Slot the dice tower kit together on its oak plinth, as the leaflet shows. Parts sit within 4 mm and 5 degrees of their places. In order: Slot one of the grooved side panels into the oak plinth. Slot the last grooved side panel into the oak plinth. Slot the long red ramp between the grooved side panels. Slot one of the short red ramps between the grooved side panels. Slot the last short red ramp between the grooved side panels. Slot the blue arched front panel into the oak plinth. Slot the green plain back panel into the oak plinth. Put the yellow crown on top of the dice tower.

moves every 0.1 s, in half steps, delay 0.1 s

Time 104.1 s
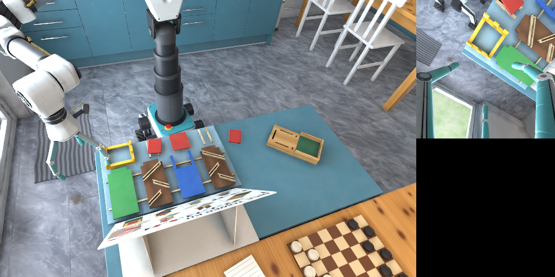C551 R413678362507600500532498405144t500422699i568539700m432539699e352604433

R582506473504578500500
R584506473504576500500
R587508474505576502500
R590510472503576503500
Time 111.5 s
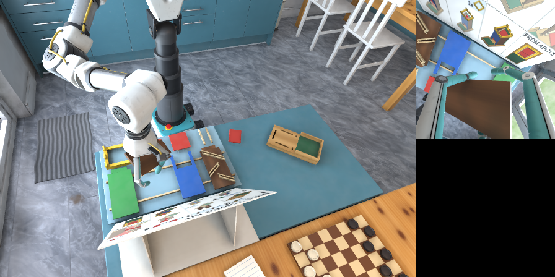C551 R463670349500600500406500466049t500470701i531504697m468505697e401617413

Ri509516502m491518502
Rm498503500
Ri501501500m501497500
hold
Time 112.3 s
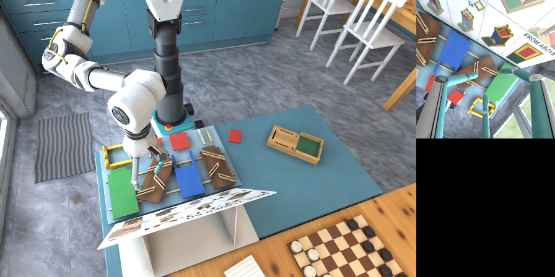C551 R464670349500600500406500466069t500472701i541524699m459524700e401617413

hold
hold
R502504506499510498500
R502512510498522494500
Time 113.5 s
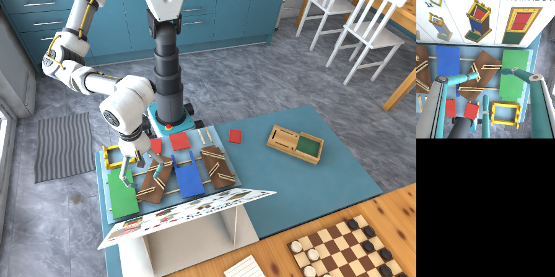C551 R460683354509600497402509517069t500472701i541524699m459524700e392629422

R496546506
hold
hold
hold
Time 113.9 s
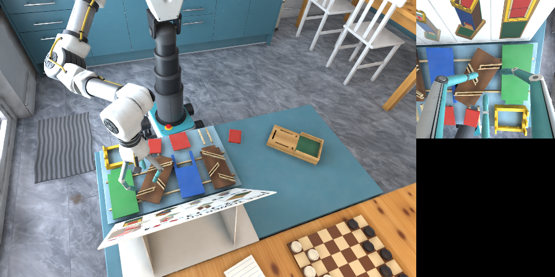C551 R460689354509600497403510520069t500472701i541524699m459524700e392631424

hold
hold
R501498502t500481500i512507500m489507500
Rt500473502
Rt500473502i509505500
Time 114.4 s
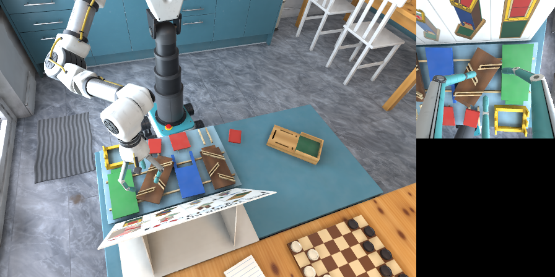C551 R460689354509600497403509520095t500454701i550529700m451529700e392631424

Rt500473499
Rt500474498
Rt500479498
Rt500486499
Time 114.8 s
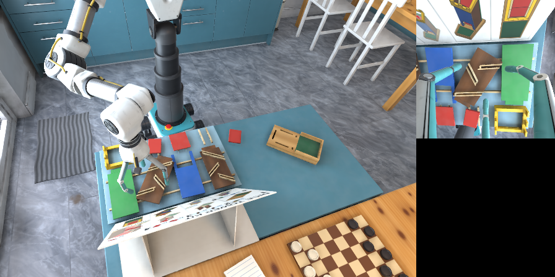C551 R460689354509600497403509520119t500423701i552530700m448530700e392631424

Rt500493499
hold
hold
Rt500506500i496498500m501499500
hold
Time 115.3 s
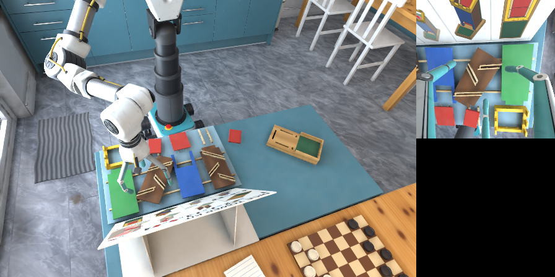C551 R460689354509600497403510520124t500415700i552530700m448530700e392631424

hold
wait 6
R506502524502502504500
R510506544505502507500
R512516554507502510500e503510507
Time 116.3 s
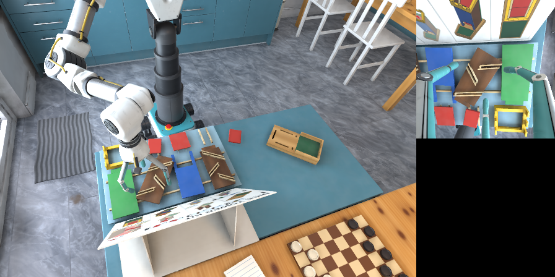C551 R460689355508600497403509521118t500419700i549528700m449530700e392632424

R510524548e503510507
R506532530505500507500e502508506
R503534516
R501534506501500502500
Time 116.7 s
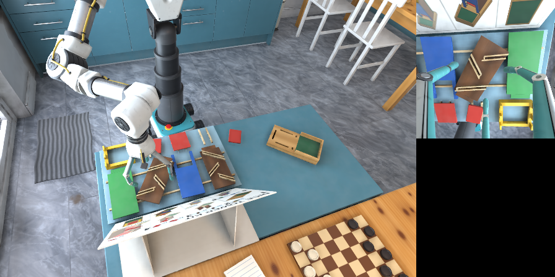C551 R461693362504600500402504522118t500419700i549528700m449530700e392633425

R499530503
R501520502
hold
R501504502
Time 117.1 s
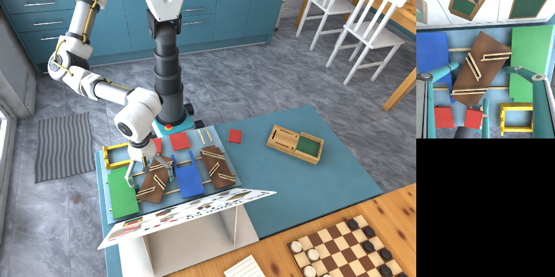C551 R461698362504600500402504522118t500419700i549528700m449530700e393634426

hold
hold
hold
Rt500511500i492495500m510494500
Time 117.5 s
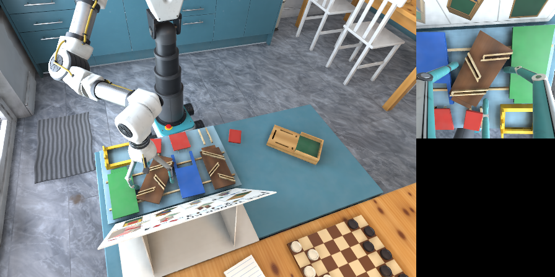C551 R461699362504600500402504522118t500419700i548528700m449530700e393635426

Rt500527503
Rt500527502
Rt500527500
Rt500527499i498496499m503495499
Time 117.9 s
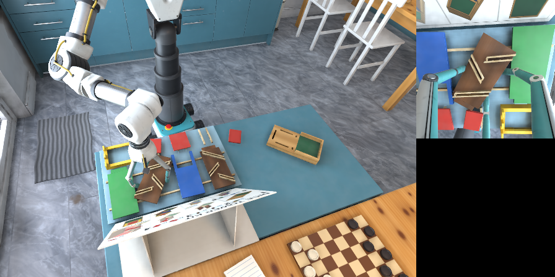C551 R461699362504600500402504522094t500440702i542527700m458527700e393635426

Rt500527498i497491499m505490499
Rt500526498i496484499m506482498
Rt500526498i495477499m507475498
Ri491475498m511474497
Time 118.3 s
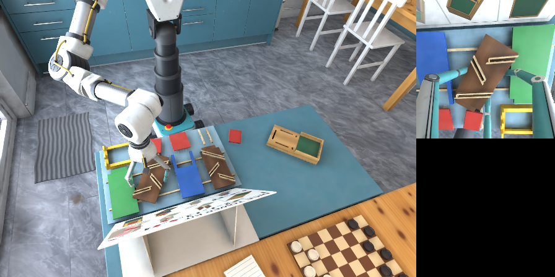C551 R461699362504600500402504522092t500445702i542530699m459530699e393635426

Rt500516498i493481498m507481498
Ri501506501m498507502
Rt500501500i505515502m492517503
Ri506516502m492520502
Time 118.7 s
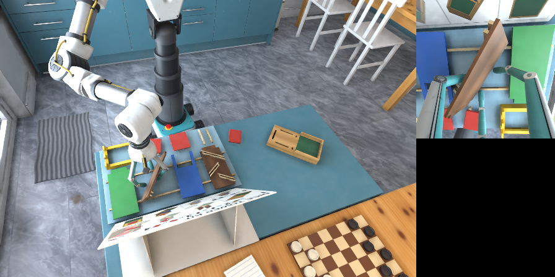C551 R461699362504600500402504522056t500471700i536511699m465511699e393635426

Rm496510500
Rt500498498i510508500m489508500
Rt500474502
Rt500474502
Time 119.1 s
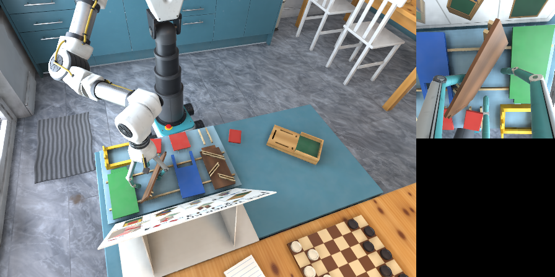C551 R461699362504600500402504522078t500469699i545526700m454527700e393635426

Rt500473501
Rt500474498
Rt500478498
Rt500485499
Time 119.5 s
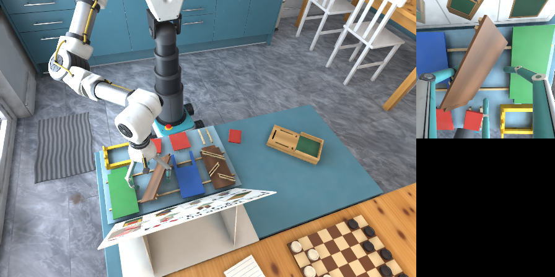C551 R461699362504600500402504522111t500428700i549528700m450529700e393635426

hold
hold
hold
hold
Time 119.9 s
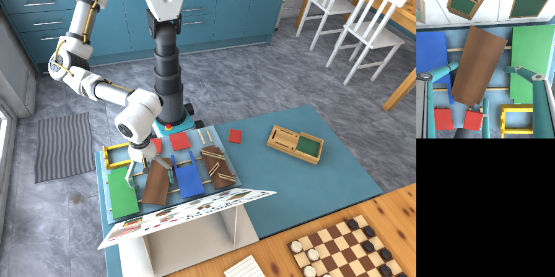C551 R461699362504600500402504522117t500419700i549528700m450529700e393635426

R499484503
R500470504
R502458504
R502458504
R501466502
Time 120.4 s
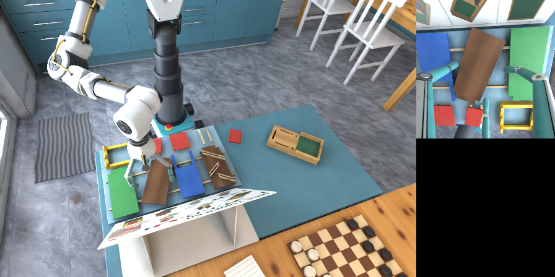C551 R461694362504600500402504522117t500419700i549528700m450529700e392634426

hold
R500486500
hold
hold
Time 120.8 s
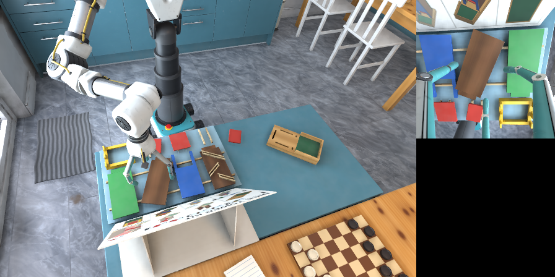C551 R461692362504600500402504522117t500419700i549528700m450529700e392633425

hold
hold
R502494495500492500500
R506492489500482500500
R508496483500476500500
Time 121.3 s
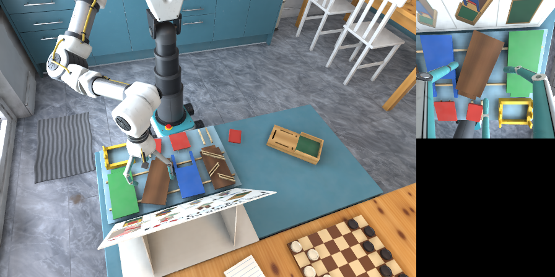C551 R461691362504600500402504520117t500419700i549528700m450529700e393633425

R510504483500476500500
R508516488500482500500
R504526494
R502532499
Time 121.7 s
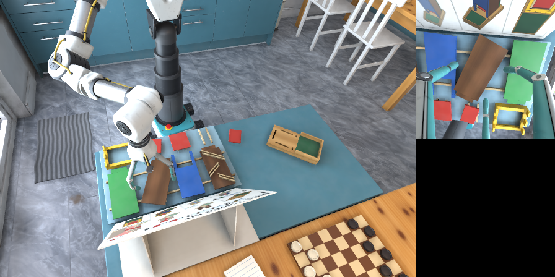C551 R462692359504600501400504508117t500419700i549528700m450529700e395631423

R499532503
R499522503
R499512503
hold
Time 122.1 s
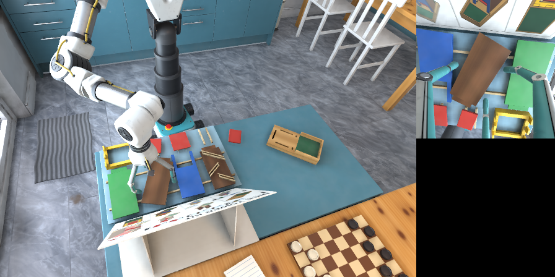C551 R462697359504600501400504507117t500419700i549528700m450529700e395633424

hold
hold
hold
Rt500519502i492496500m509494500
Rt500527503
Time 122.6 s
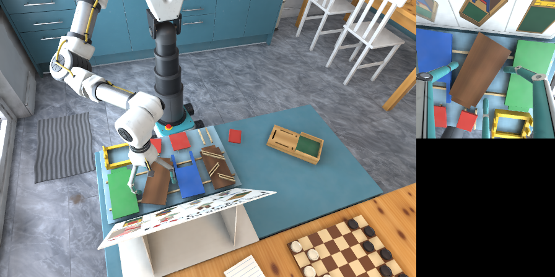C551 R462698359504600501400504507111t500424700i547527700m452528700e395633424

Rt500527502
Rt500527500i497497500m504498500
Rt500527499i495493499m506494499
Rt500527499i494487499m507488499
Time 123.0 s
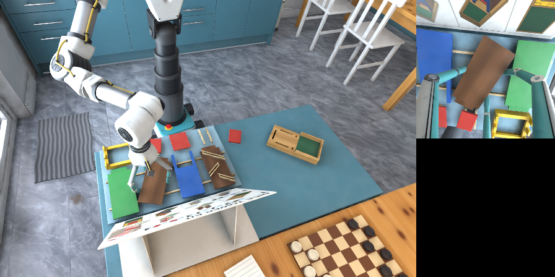C551 R462698359504600501400504507095t500443702i543530700m457530700e396633424

Rt500527498i492479498m509479498
Ri490474497m510474497
Ri486472497m513472497
Ri487472496m513472496
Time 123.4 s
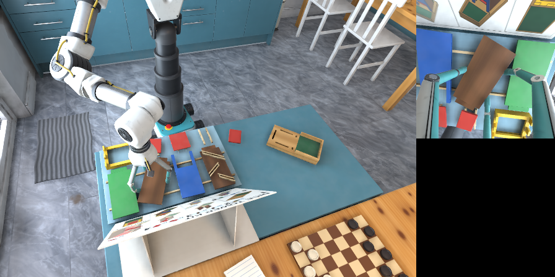C551 R462698359504600501400504507093t500440702i542526699m459527699e395633424

hold
hold
R501480502
R501460502
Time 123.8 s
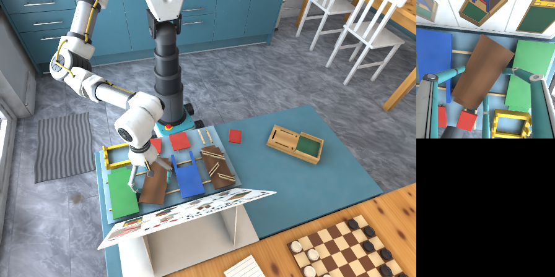C551 R462698359504600501400504507092t500438702i542524699m460524699e395633424

R501440502e492478486
R502428504
R502418506
R502414506
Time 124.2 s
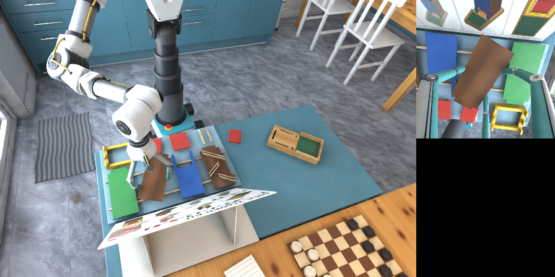C551 R462688359504600501400504507092t500438702i542524699m460524699e394630422

R502420504
R499436503
R499458503
hold
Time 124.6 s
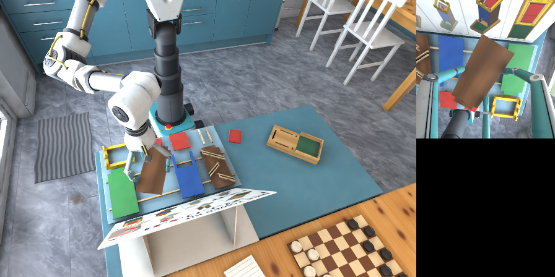C551 R462678359504600501400504507092t500438702i542524699m460524699e394627420

hold
hold
hold
hold
R504472500499500498500
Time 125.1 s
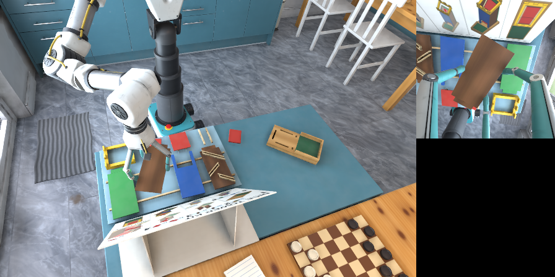C551 R462677359504600501400504507092t500438702i542524699m460524699e394626420

R507446497498500496500
R513416494497500493500
R517398493497500493500e497452473
R517388495497500493500e486432467
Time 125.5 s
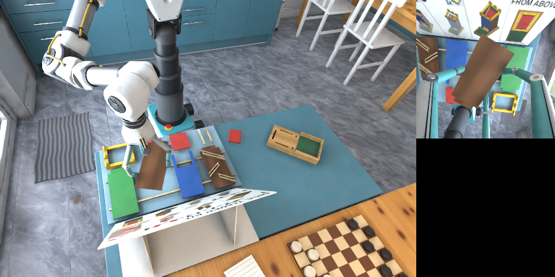C551 R464667358507600500400507507092t500438702i542524699m460524699e395623418

R515388496497500493500e475416463
R513400499499500492500e473418468
R511416500e476428475
R508444503e485450485
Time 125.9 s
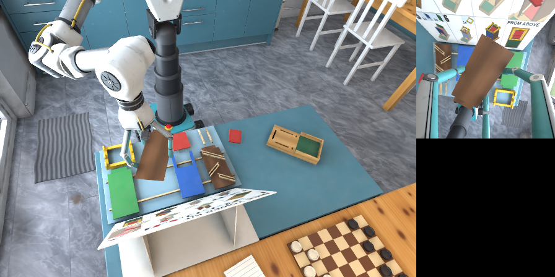C551 R466653357510600499401510507092t500438702i542524699m460524699e393614413

R506468504
R503486503499500498500
hold
hold
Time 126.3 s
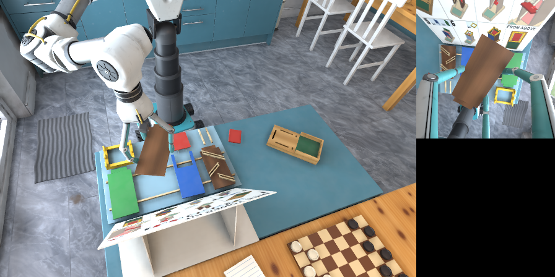C551 R467648357511599498401511507092t500438702i542524699m460524699e391608411

hold
R502498504
R504506505e511522500
R506522504e519550503
R506544504e526578504
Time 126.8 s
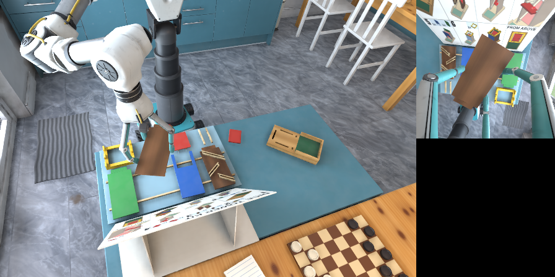C551 R467649357512599498401512507092t500438702i542524699m460524699e392610411

R503562503e527594506
R501562502501500502500e524594505
R499560503e521592504
R499554503e520586500
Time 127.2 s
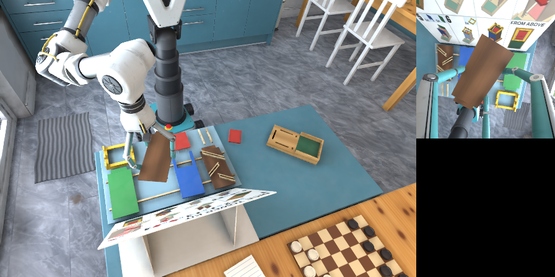C551 R467659357511599499401511507092t500438702i542524699m460524699e395624412

R502554504e514582498
R501552502e507576495
R502544504e502566490
Re498544490
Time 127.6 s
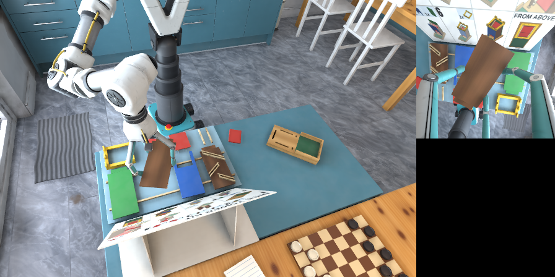C551 R467668357511599499401511507092t500438702i542524699m460524699e397637412

hold
hold
hold
hold
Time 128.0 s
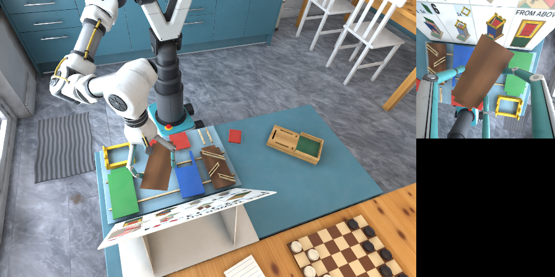C551 R467669357511599499401511507092t500438702i542524699m460524699e397639411

R501498502
hold
R502496504499500498500
B500500503
B501500509
R501498502 B501500518
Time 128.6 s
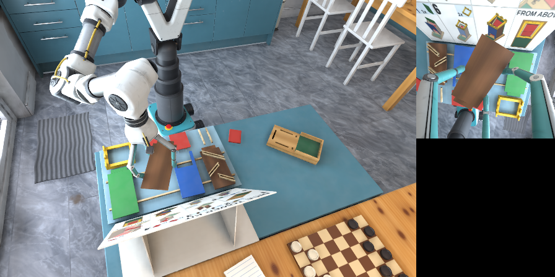C551 R468669357512599499401512506092t500438702i541524699m460524699e397639411

B501501527
B502501536
B503501544
B503501551
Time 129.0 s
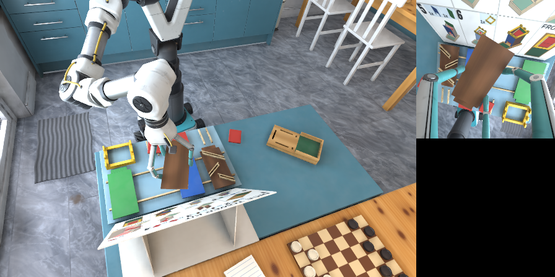C551 R487669358512599500401512496092t500438702i541524699m460524699e411639404

B503501558
B504501565
B505502571
B505502575
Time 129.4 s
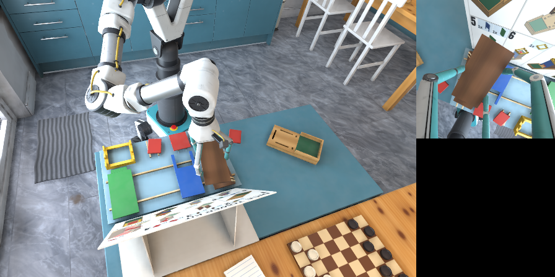C551 R519669365512599502403512478092t500438702i541524699m460524699e436639396

B504502579
B504502582
B505502584
B505502585
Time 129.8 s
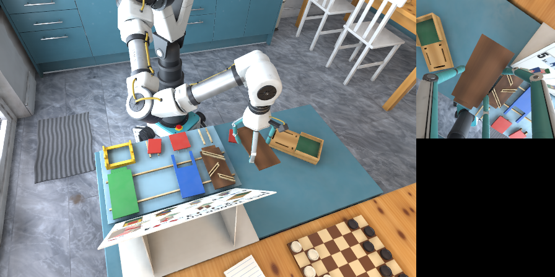C551 R557669382511599505411512456092t500438702i541524699m460524699e469639393

B505502585
B505502584
B505502582
B505502580
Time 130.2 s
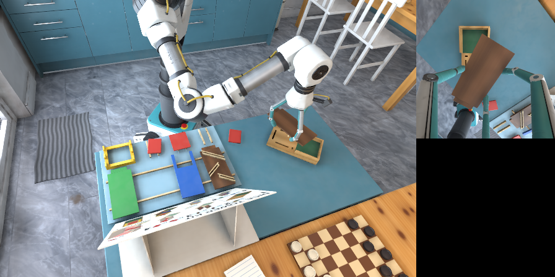C551 R591669409509599507425512435092t500438702i541524699m460524699e503639398

B505501576
B504501571
B503502566
B503502560
